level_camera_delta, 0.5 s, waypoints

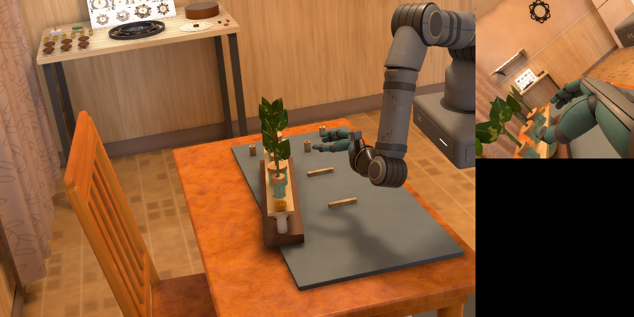R 123 663 1425, -88 7 47, 47 1 88, 43, tips 12 12 104, 18 67 105, 3 67 105. Base. Camera 845, -5 43 90, 99 11 0

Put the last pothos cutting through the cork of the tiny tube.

R532488507500501500517t501490500i500509500m500510500 B500500500
